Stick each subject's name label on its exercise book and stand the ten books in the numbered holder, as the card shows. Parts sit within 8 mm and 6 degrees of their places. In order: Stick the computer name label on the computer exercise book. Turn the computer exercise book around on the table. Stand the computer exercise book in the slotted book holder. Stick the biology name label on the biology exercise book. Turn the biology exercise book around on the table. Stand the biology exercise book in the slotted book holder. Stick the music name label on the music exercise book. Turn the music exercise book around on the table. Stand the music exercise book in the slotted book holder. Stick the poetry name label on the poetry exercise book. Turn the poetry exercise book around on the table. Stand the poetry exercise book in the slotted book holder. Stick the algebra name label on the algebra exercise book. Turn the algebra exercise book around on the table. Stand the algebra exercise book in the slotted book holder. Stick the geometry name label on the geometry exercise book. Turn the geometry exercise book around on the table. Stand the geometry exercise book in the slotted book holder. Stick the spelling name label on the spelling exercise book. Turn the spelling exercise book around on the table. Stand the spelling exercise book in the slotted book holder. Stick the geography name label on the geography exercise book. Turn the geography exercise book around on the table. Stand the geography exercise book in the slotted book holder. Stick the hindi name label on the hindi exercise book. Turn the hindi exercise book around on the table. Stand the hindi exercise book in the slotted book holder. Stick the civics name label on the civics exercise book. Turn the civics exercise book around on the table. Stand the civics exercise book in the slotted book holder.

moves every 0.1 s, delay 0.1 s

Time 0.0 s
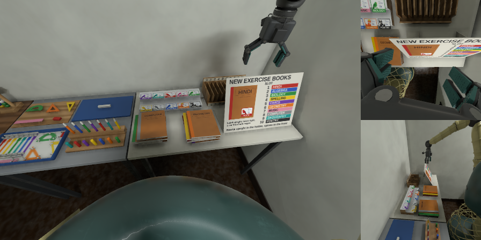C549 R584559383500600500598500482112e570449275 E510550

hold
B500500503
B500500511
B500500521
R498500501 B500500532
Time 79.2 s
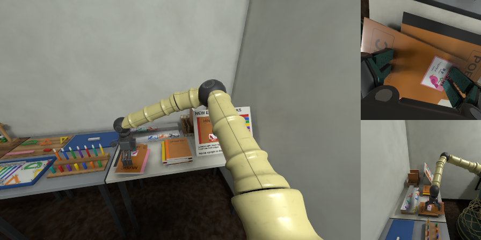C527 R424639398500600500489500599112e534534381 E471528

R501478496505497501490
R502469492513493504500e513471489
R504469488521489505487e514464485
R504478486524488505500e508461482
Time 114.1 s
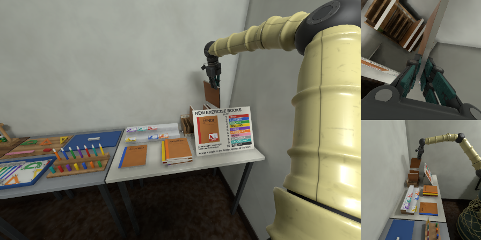C527 R563546472524593528583466544010e586484340 E471528

R530508517491517514500
R527514517491515512500
R522522517492513509500
R516529515492510506500
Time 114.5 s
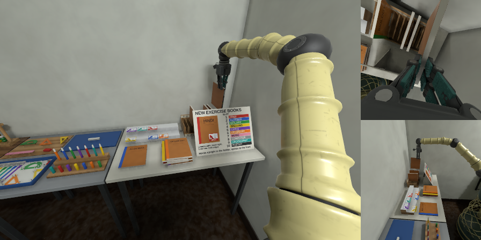C527 R577551480507599509596491525010e588499353 E471528

R509531511494507504500
R504529508496504502500
R501518504498501500500e499516511
Re501508505
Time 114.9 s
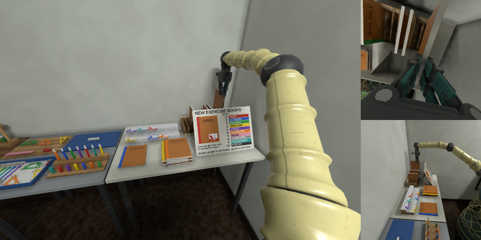C527 R580564484502600500599498516010e584511363 E471528

hold
hold
hold
hold
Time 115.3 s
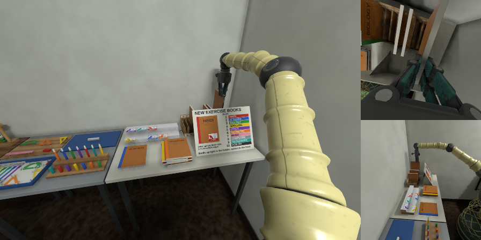C527 R580565485502600499599498517010e585513364 E471528

hold
R500499499
hold
hold
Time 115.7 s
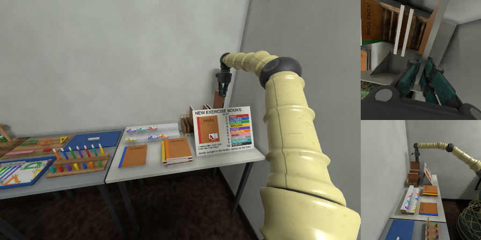C527 R580565485502600499599498517010e585513365 E471528

hold
R498510499500500501500
R498525499500500502500
R500534501501500501500
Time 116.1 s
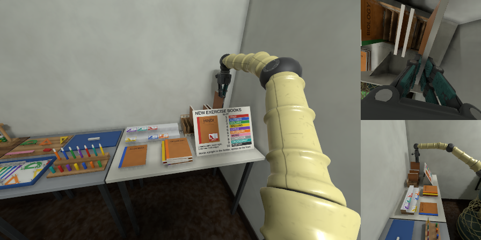C527 R580568485501600499599499517010e586513365 E471528

R500533502502500501500
R498530502
R497528502502500500500
R497525501
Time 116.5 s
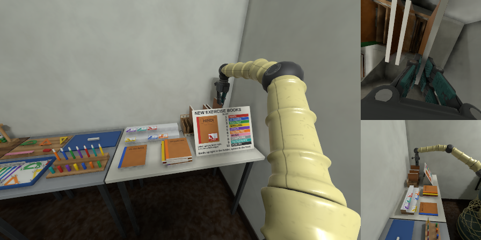C527 R579583485500600500599500517010e588516365 E471528

R498521500
R500517499501500500500
R501517500499500500514
R501511500499500500506
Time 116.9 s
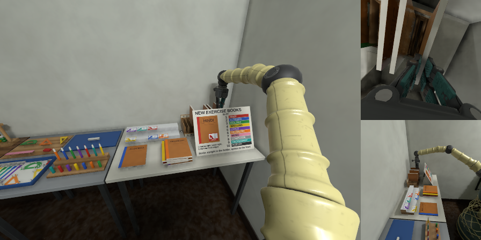C527 R580593486501600500599499517010e590519366 E471528

hold
hold
hold
R498499499500500500500
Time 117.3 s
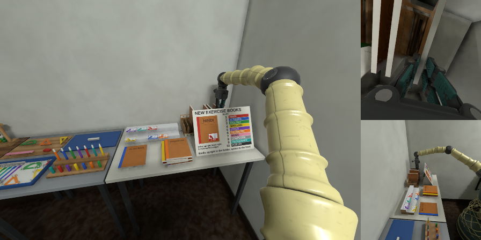C527 R580595486501600500599499517017e589520367 E471528

hold
hold
hold
hold
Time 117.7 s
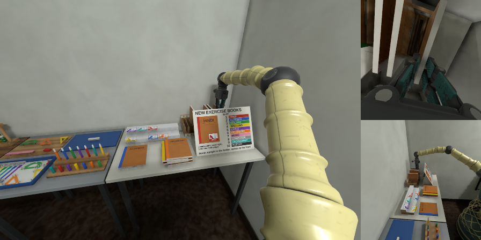C527 R580595486501600500599499517017e589520367 E471528

hold
R498484499e501498499
R497469499
R491458497500504498500
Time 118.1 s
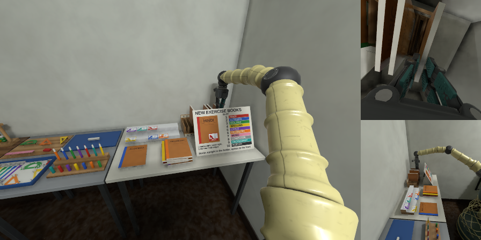C527 R580591486501600500599499517017e590520367 E471528

R482456495501509494507
R465468490503518488500
R450485484504525484512
R443498481506527485500e455470492
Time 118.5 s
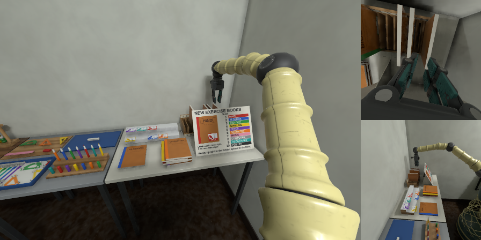C527 R568577483512599501599488497027e579510363 E471528

R442505480509525488506e458474491
R445508480510523492500e461478490
R449511481510521496500e464481490
R453516482511518499500
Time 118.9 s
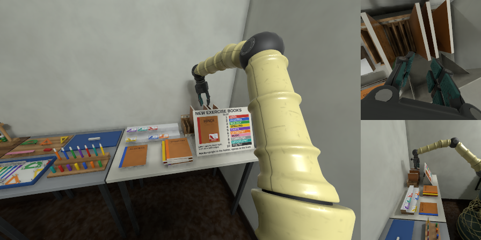C527 R545579476530595506588475459039e562497360 E471528

R450515480511517501500
R446511477511516502500
R446513478511515503500e466486486
R448517479511514504500e467489487
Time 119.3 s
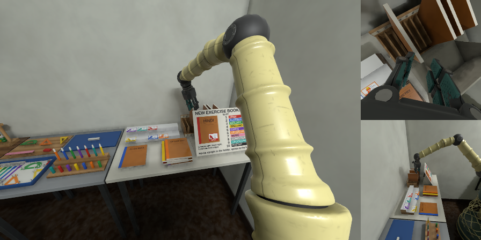C527 R523585467532594514574485435039e545489354 E471528

R449519479510514506500
R447517477510514507500
R447516476510514508500
R449517476509513510500e469493485
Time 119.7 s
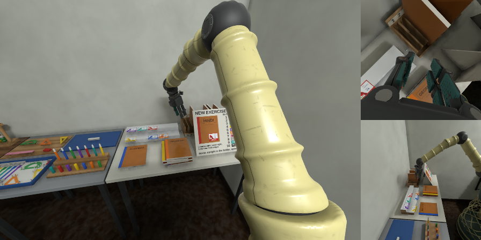C527 R500593458528593523559502419039e529484348 E471528

R451518477508512512500e474494486
R450519477508511513500e476496486
R448519477507511514500e477497487
R449520478506510516500
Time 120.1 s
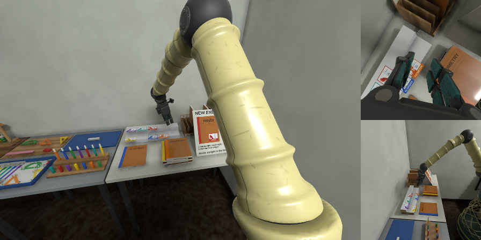C527 R478602448517594531541522411039e515481341 E471528

R451523480505509517500
R454528484504508517500
R459532489503507515500
R473531496502505510500
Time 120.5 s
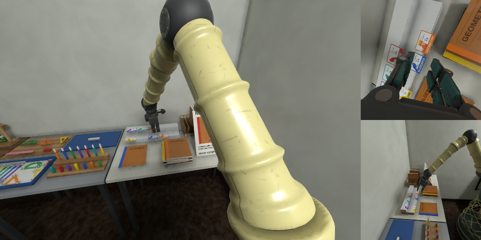C527 R457613440499593537521536409039e504483338 E471528

R486526502501502505500e492514511
R495514503
R499504502
R500499500500500501500
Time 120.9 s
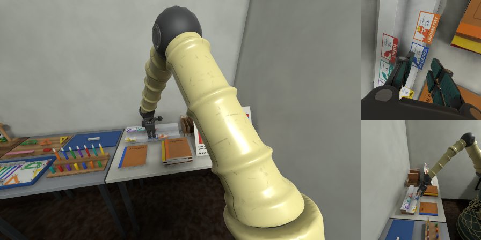C527 R451622440495592538515539409039e499488341 E471528

hold
R500502501
R500511505
R499520508
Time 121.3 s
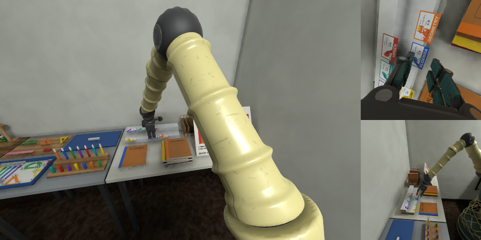C527 R451623441494592538515539409039e499488341 E471528

R499524510
R500521509
R500516507
R498511506
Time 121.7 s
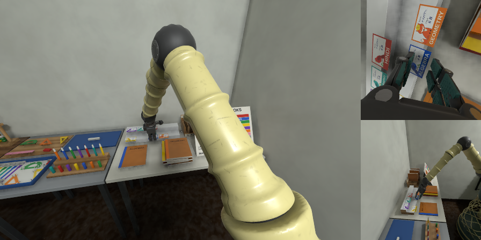C527 R451632445494592538515538409039e497495347 E471528

R498506506
R499501505
R499497503
R499495502498500500500
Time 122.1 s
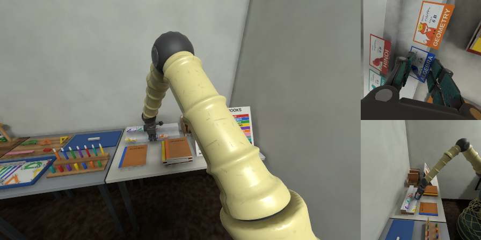C527 R450634447494592538515539409039e496498349 E471528

R498495503492500498500
R499495503487500497500e526512523
R500497502490500499500e521509518
R501499501496500500476
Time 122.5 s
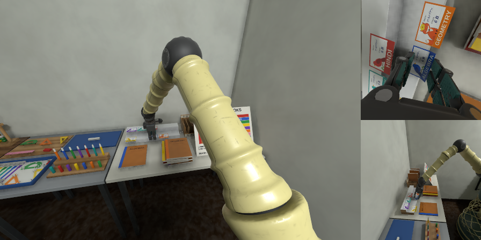C527 R450632448496596526516527405039e502500354 E471528

hold
hold
hold
hold
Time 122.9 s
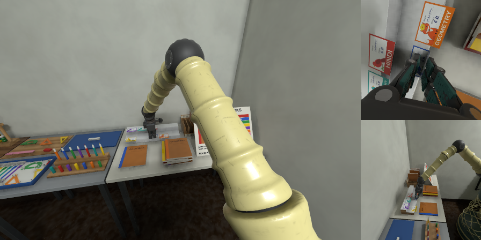C527 R450632448496597525516525404015e504501356 E471528

hold
R500500499496500499500
R500502498490500498500
R501503498486500498485
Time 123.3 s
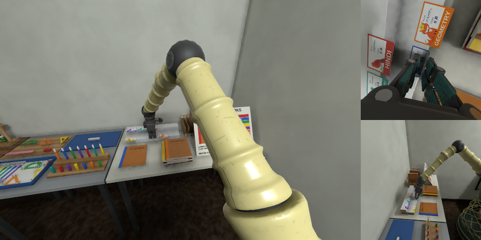C527 R450632448497598520516521403015e505502357 E471528

R500503499486500498500
R500501500490500498500
R499500501
hold
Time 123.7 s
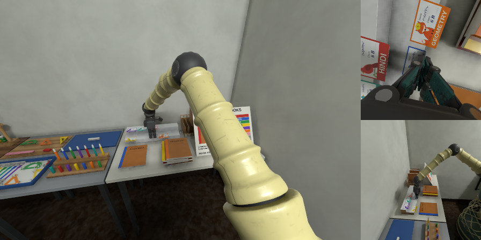C527 R450633448500600503516503401000e508509363 E471528

hold
R498498500501500496500
R497495500502500491500
R496493499503500488500e471502489
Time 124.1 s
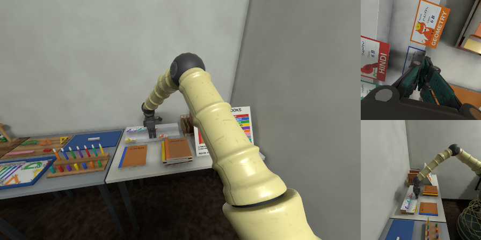C527 R450633448503600504516503401000e506510363 E471528

R496492499503500488500
R498492499502501491500
R499490500501500495500
R500479500500500501500
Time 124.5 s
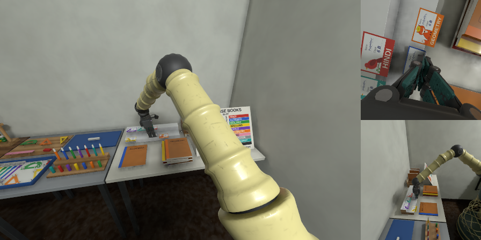C527 R449630448518598507516504401000e496510359 E471528

R501472500499500505500
R501479500499500505500
hold
hold
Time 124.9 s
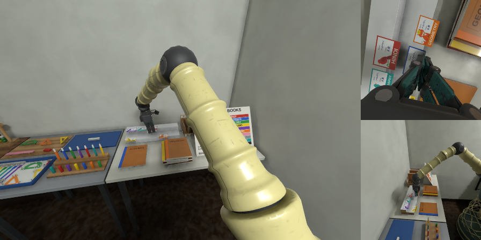C527 R449621448513599506516504401000e499505357 E471528

hold
hold
hold
R501500500
hold
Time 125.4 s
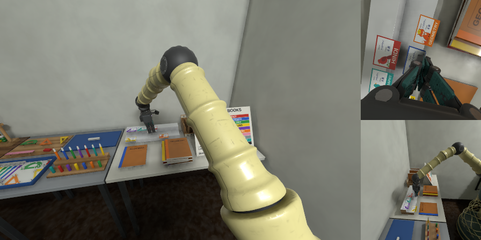C527 R449621448513599506516504401000e500506357 E471528

hold
hold
R499487494
R497475485502500501500
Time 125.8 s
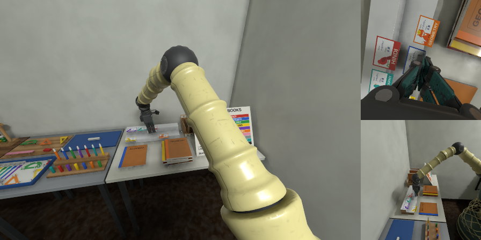C527 R450621448513599506516504401000e500505357 E471528

R492476468504500503500e505466475
R487487453506500504500e501463467
R484498446506500503500e493465463
R483503444505500503500e488471462
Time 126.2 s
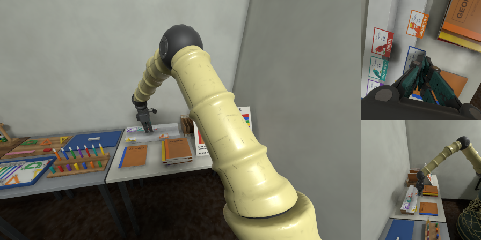C527 R446614435510599512516510402000e501492347 E471528

R484506445505499505500e489475464
R486509447505499506500e491478466
R487516452506500507500
R488524458506500507500
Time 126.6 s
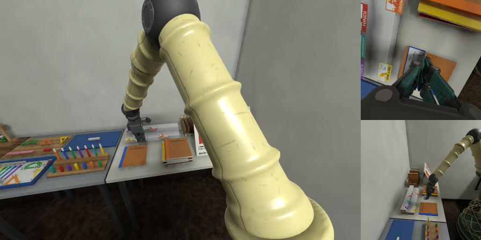C527 R439616412503598521516520403000e495481330 E471528

R493527473506499505500
R498523488505499503500
R500514496503500501500
hold
